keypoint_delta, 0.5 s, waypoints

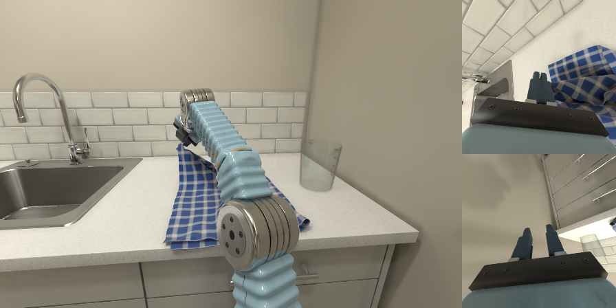R 322 213 74, 32 76 56, -87 0 50, 30. L -150 156 664, -31 59 74, 71 66 -23, 2. Camera 1204, 0 29 96, 100 0 0

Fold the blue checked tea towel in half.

L506471461489500496506501501
